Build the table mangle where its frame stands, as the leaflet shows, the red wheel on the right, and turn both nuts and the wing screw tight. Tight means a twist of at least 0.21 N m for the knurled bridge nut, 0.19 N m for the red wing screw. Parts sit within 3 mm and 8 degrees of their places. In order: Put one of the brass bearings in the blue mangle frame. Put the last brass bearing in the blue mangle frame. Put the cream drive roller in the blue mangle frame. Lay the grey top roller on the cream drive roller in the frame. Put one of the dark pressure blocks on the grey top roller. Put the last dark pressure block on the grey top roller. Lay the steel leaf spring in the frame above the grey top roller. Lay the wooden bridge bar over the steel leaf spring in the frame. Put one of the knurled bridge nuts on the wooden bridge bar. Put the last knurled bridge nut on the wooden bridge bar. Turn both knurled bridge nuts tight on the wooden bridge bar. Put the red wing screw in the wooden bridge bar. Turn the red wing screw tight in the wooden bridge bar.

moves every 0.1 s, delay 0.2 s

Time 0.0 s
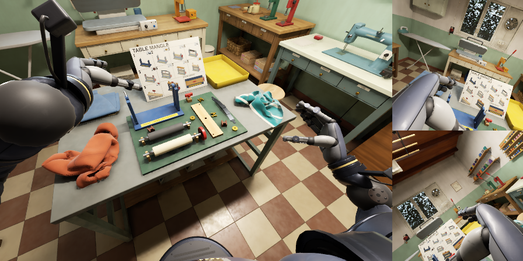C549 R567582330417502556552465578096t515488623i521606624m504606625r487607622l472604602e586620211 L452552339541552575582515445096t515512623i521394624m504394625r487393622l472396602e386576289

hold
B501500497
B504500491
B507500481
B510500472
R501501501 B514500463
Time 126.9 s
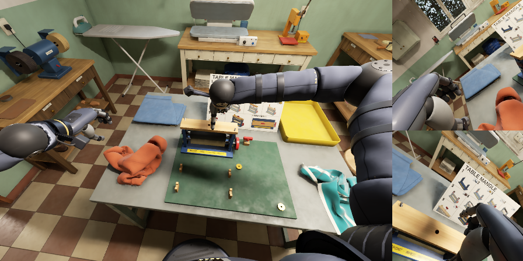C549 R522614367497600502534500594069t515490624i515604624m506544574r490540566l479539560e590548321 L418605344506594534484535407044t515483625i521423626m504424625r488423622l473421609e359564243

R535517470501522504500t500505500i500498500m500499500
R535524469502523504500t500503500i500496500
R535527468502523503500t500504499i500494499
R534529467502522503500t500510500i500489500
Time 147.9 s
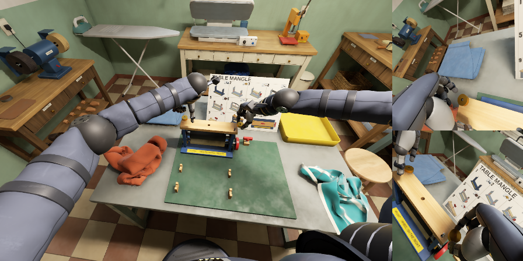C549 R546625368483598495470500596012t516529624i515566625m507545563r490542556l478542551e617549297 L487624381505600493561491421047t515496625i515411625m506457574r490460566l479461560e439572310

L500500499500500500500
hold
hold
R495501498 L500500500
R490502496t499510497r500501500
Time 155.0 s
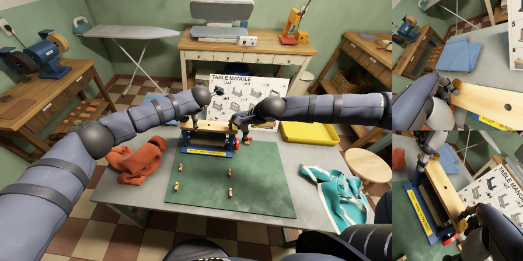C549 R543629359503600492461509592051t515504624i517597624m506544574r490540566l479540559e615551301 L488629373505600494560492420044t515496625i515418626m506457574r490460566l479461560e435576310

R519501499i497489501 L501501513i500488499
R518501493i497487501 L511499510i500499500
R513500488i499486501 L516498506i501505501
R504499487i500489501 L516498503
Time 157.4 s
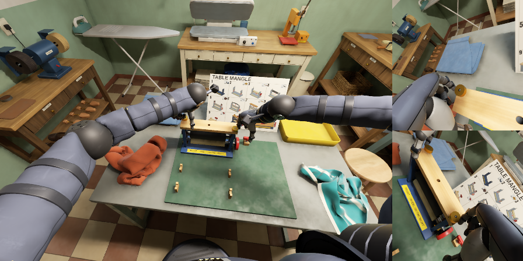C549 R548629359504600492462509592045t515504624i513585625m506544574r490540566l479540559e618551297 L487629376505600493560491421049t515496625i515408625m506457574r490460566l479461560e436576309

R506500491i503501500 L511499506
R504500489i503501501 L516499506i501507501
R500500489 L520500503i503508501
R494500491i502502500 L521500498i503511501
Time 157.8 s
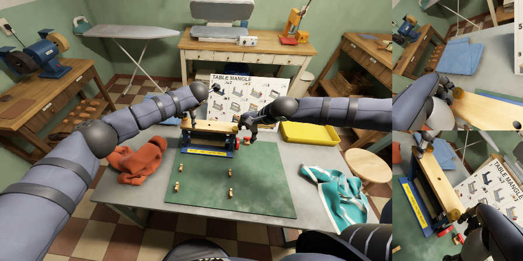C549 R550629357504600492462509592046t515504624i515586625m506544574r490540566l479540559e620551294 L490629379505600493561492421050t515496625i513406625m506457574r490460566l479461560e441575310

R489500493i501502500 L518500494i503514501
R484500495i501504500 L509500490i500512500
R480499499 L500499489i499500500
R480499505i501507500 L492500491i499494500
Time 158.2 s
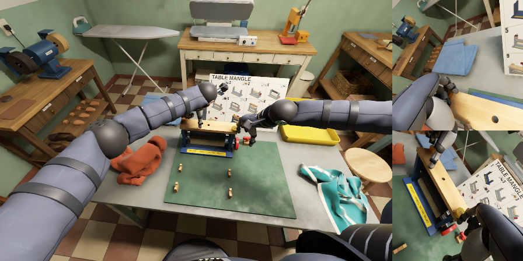C549 R545629354503600492462509592045t515504624i515584626m506544574r490540566l479540559e618552296 L496629377505600493560492421044t515496625i516417626m506457574r490460566l479461560e444576310

R485500510i501509499 L488501493
R493500512i500509499 L485501495e481499500
R501500511i499506499 L483501497i498495499
R507500509i498500499 L482501500i497491499
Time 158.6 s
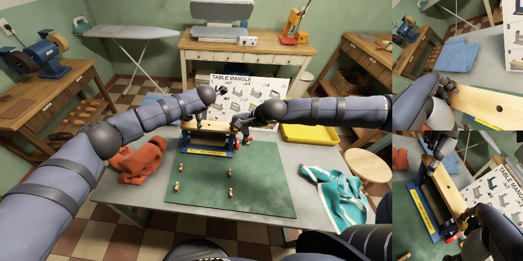C549 R540629357504600492462509592048t515504624i517591626m506544574r490540566l479540559e614551301 L492629373506600494560492420043t515496625i517419626m506457574r490460566l479461560e438576309

R512500508 L483501505i497488499
R516500505i497497500 L488502510i498486499
R520501502i497494501 L497501512i500488499
R521501497i497490501 L507500510i501498500
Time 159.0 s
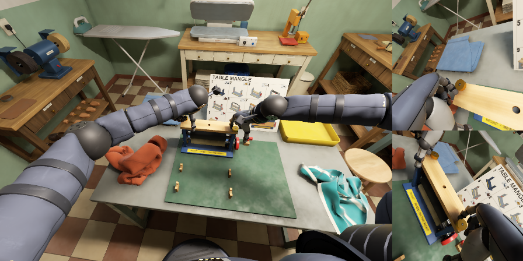C549 R545629359504600492461509592052t515504624i517598624m506544574r490540566l479540559e617551299 L487629375506600493560491421049t515496625i514408625m506457574r490460566l479461560e435576309

R518500491i497487501 L514498508i501504500
R508499487i499487501 L516498505
R499498489i500495500 L517499502i502507501
R492499492i501502500e498498502 L516499499i502511502
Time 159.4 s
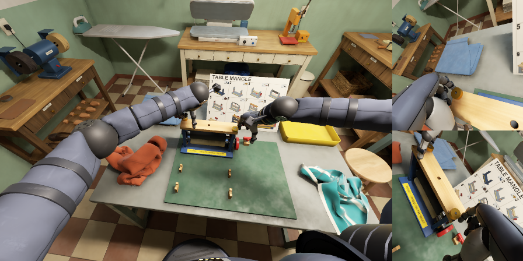C549 R550629356504600492462509592045t515504624i514585625m506544574r490540566l479540559e620552294 L491629379505600493561491421052t515496624i514402624m506457574r490460566l479461560e441575310

R488500494i501504500e494496508 L515499495i502513502
R486500496 L510499491i500513501
R481500498i502506500 L503500488i500508500
R480500503i502508500 L493501490i499499500
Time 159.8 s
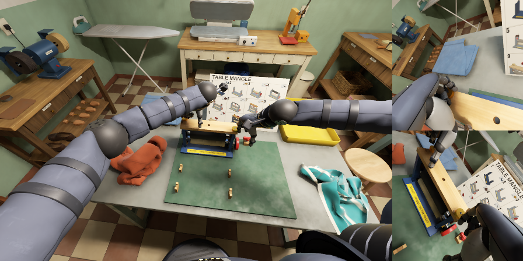C549 R546629354504600492462509592045t515504624i513583625m506544574r490540566l479540559e618551296 L496629377505600493560491421046t515496625i516414626m506457574r490460566l479461560e444575310

R483500509i502510500 L486501492i499495500
R491500513i501511499 L483501495
R501500513i500510499 L483501497
R509501509i500502500 L484501501i499491499
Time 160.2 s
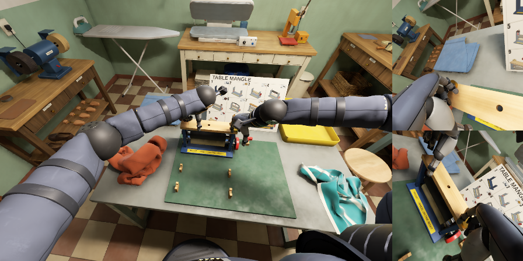C549 R540629357504600492462509592048t515504624i516591625m506544574r490540566l479540559e615551301 L493629373506600494560491420044t515496624i516418626m506457574r490460566l479461560e439577309

R513500507i499499500 L485501505i499489499e490497500
R515500504i498495500 L489501510i499487499
R518501501i498493501 L496501513i500487499
R518501497i497489501 L506500512i500495499
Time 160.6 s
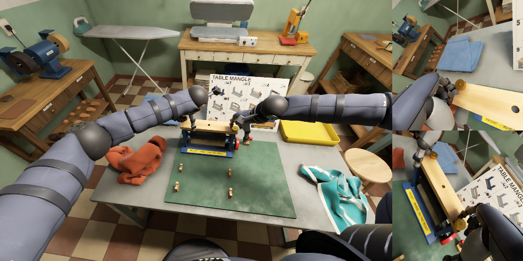C549 R546629360504600492461509592052t515504624i517599624m506544574r490540566l479540559e617551299 L487629375505600493560491421048t515496625i514409625m506457574r490460566l479461560e435576309

R516501491i498487501 L513499508i501502500
R509500487i499487501 L516498504i500505501
R500499487i500493501 L517498502i501507501
R491499491i500501500 L516499499i502510502
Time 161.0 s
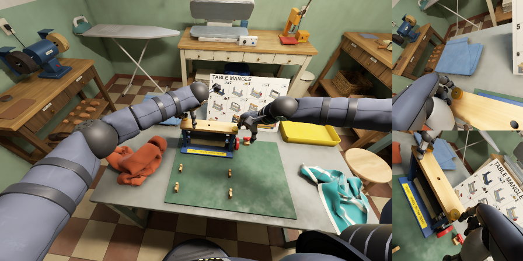C549 R550629357503600492462509592046t515504624i514587625m506544574r490540566l479540559e619552294 L490629378505600493561491421052t515496624i514402624m506457574r490460566l479461560e440575310

R488500494i500504500 L515500495i501513502
R486500497i501504500 L510500491i501513501
R482500499i502506500e490495514 L503500489i500509500
R481500504i502508500 L493500490i500499500
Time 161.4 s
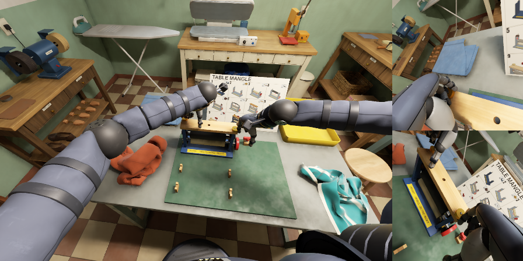C549 R545629354503600492462509592044t515504624i514583626m506544574r490540566l479540559e618552296 L496629376505600493560492421045t515496625i516415626m506457574r490460566l479461560e444575310

R483500509i502510499 L486501492i499496500
R491500512i501512499 L483501495i499495500
R500500513i500511499 L483501497
R508500509i499502500 L484501501i498491499
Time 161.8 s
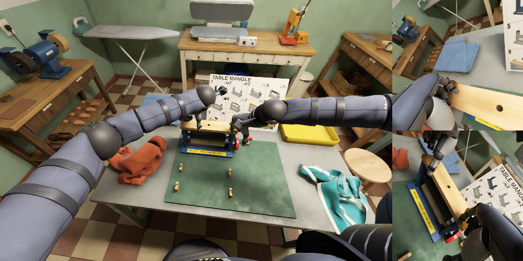C549 R540629357504600492462509592049t515504624i516592625m506544574r490540566l479540559e615551301 L492629373506600494560491420043t515496624i516419626m506457574r490460566l479461560e439577309

R513500507i498498500 L485501505i499489499e491496501
R515500504 L489501510i499487499
R518501501i497492501 L496501513i500487499
R518501496i497489501 L506500511i500495499
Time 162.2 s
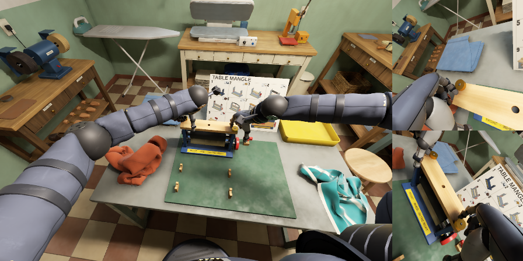C549 R545629360504600492461509592052t515504624i517598624m506544574r490540566l479540559e616551300 L487629374505600493560492421047t515496625i514411625m506457574r490460566l479461560e435576310

R516501490i498487501 L513499508i501503500
R509500487i500488501 L516498505
R499499488i501496500 L516499502i501507501
R492500492i501502500 L516499499i502510502
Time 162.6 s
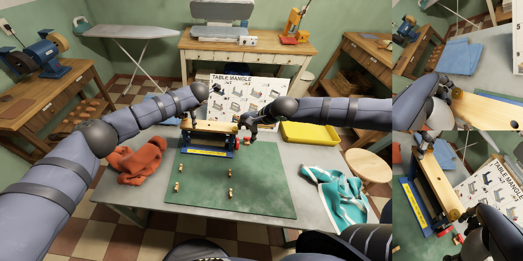C549 R550629357503600492462509592046t515504624i514586625m506544574r490540566l479540559e619551294 L490629379505600493561491421051t515496624i514403624m506457574r490460566l479461560e440575310

R488501494i501504500 L515500495i501512502
R485500496 L510500491i500513502
R482500498i502506500 L503500488
R481500504i502508500 L493500490i499499500
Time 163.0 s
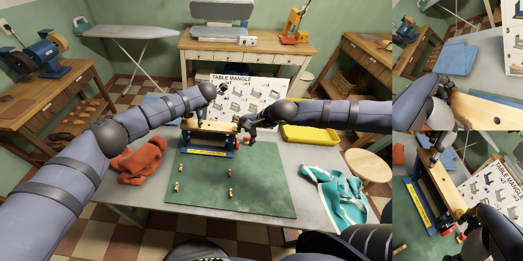C549 R546629354504600492462509592045t515504624i513584625m506544574r490540566l479540559e618552296 L496629377505600493560491421046t515496625i516413626m506457574r490460566l479461560e444575310

R483500509i502510500 L487501492i500496499
R491500512i501511500e492495510 L484501495i500495499
R500500512i500510499 L484501497
R503500507i499502499 L488501499i499492499
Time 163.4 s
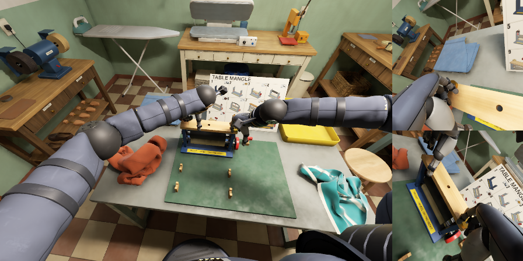C549 R540630357504600492462509592049t515504624i516592626m506544574r490540566l479540559e615551301 L492629373506600493560491420043t515496624i516418626m506457574r490460566l479461560e439577309

Li498489499
Ri498498500 Li499488499
Li499488499
Ri498497500 Li500488499
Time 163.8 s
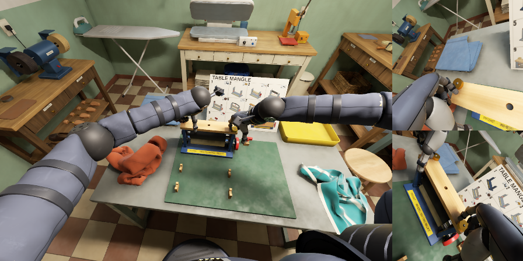C549 R541630358504600492461509592049t515504624i516593625m506544574r490540566l479540559e614551302 L490629372505600493560491421045t515496625i515416625m506457574r490460566l479461560e436577310

Ri498497500 Li500487499
R503501502 L497501504i501487499
R509501505i497496500 L492501506
R515500505 L490501509i502489499
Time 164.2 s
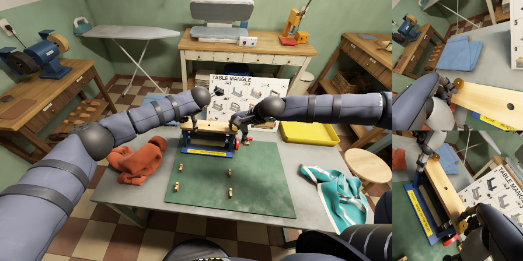C549 R541630359503600492461509592049t515504624i516592625m506544574r490540566l479540559e614551302 L489629373505600493561491421048t515496624i513410626m506457574r490460566l479461560e436577310

R520501503i496494500 L495500511i502493499
R521501498i497490501 L503499510i501503500
R517500491i499488501 L510499508i500508501
R510499488i501489501 L513499506i499508501
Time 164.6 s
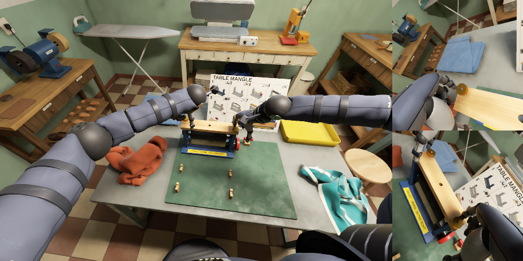C549 R548630359504600492462509592050t515504624i512594624m506544574r490540566l479540559e618551297 L488630376505600493560491421052t515496624i516402625m506457574r490460566l479461560e436577309

R502499490i501496500 L515499504i500507501
R495500491i501503500 L518499502i501510501
R491501493i501505500 L518500498i502512502
R488500494i501505500 L514500492i501514501
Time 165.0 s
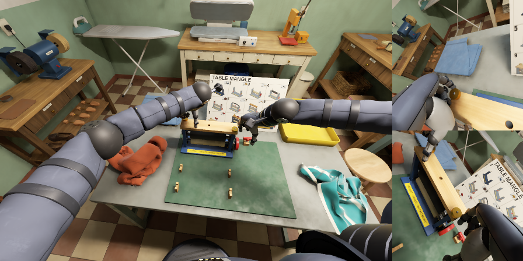C549 R549630355504600492462509592045t515504624i513585625m506544574r490540566l479540559e620552294 L494630379505600493560491421051t515496625i515404624m506457574r490460566l479461560e444576309

R483500496i502505500 L507499489i500512501e498499501
R480500501i503506500e490496514 L497499490i500501500
R481500507i503508500 L489500491i499496500
R485500511i504512500 L484502493i500494500
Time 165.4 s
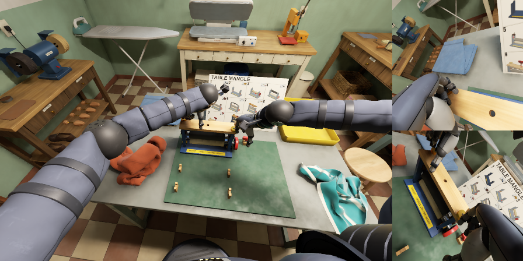C549 R542629354503600492462509592044t515504624i515582625m506544574r490540566l479540559e616551299 L495629375505600494560492421045t515496625i515415626m506457574r490460566l479461560e443576311

R495500513i501512499 L483502496
R505500511i500507499 L484501499
R511500508 L484501503i498490499
R513500505i499500500 L486501507i498488499
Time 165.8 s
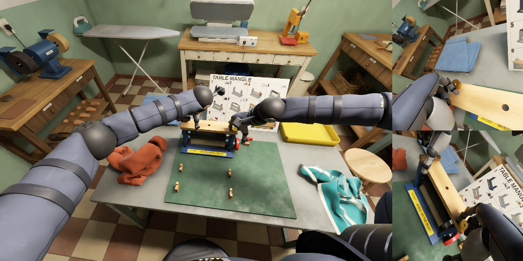C549 R541630358504600492462509592050t515504624i517594625m506544574r490540566l479540559e614551302 L490629372505600494560492420043t515496624i516419626m506457574r490460566l479461560e436577310

R517500503i499497500 L492501511i499486498
R520501501i497494501 L501501513i500489499
R522501497i494491501 L511500511i501500500
R520501492i491487501 L517499508i501504501
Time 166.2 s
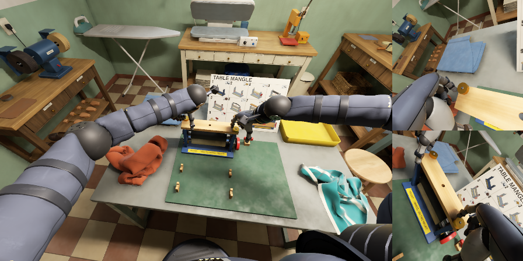C549 R547629358503600492460509591054t515504624i524602624m506544574r490540566l479540559e619551297 L488630377506600493560491421050t515496625i514405625m506457574r490460566l479461560e437576309

R513502489i491481502 L520499504
R499501486i496482502 L520498500i501506501
R489499490i499495500 L515499496i501510501
R484499495i501502500 L508500493i500510501
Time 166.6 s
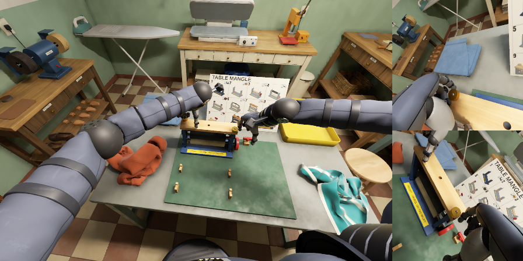C549 R549630355503600492462509592046t515504624i514586625m506544574r490540566l479540559e619552294 L493629379505600493560491421051t515496624i515404625m506457574r490460566l479461560e443575310

R483500499i502505500 L503500491i500504500
R482500503 L497500491i500499500
R484500507i501508500 L492501491e485500501
R489500510i501512499e491496511 L487501493i500497500
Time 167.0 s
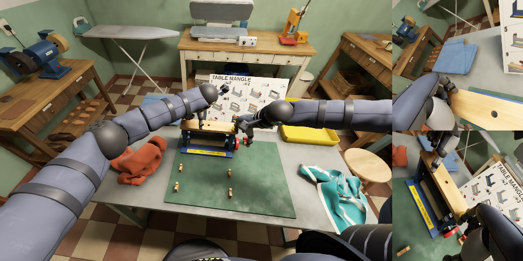C549 R543629354504600492462509592043t515504624i514580626m506544574r490540566l479540559e617552299 L495629375505600493560492421046t515496625i515413626m506457574r490460566l479461560e443576310

R496500512i500512499e494495507 L483500496
R504500512i500511499e497497503 L481500499
R511501509i499506499 L482501503i497491499
R516500507 L486502507i497487499
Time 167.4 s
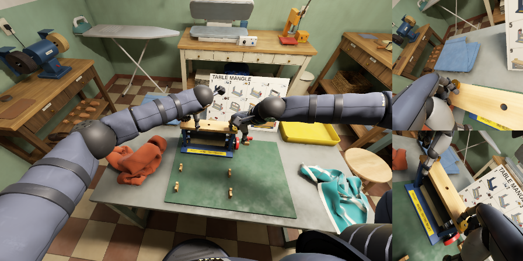C549 R540629358503600492461509592048t515504624i517591625m506544574r490540566l479540559e614550302 L491629373506600494559491420043t515496624i517420626m506457574r490460566l479461560e436576310

R518501503i498499500 L493501511i498487499
R520502500i497495501 L501500513i500490499
R517501494i497491501 L510499511i501501500
R512500489i498489502 L514499507i501504500
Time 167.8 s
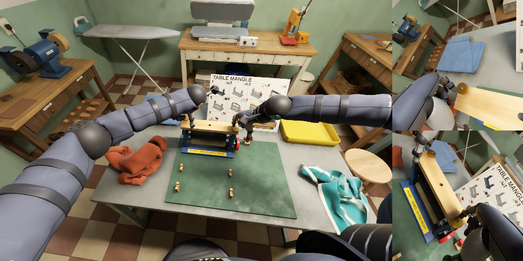C549 R548630359504600492462509592052t515504624i515598624m506544574r490540566l479540559e618551297 L488630377505600493560491421050t515496625i514406625m506457574r490460566l479461560e436576309

R504499488i499491501 L516499503i501506501
R496499490i500495501 L516499500i501508501
R490500493i501499500 L517500497i502512502
R487501495 L515500493i502514502
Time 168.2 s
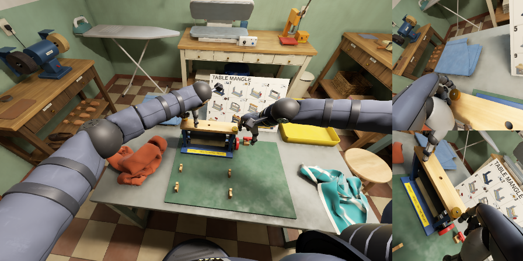C549 R549629355504600492462509592047t515504624i514588625m506544574r490540566l479540559e620551294 L493629379505600493561492421052t515496625i514402624m506457574r490460566l479461560e444575310

R484500497i502504500 L508500489i501514501
R480500500i503506500 L497500489i500502500
R478500505i504508500 L488501490i499496500
R484500511i503510499 L483501493
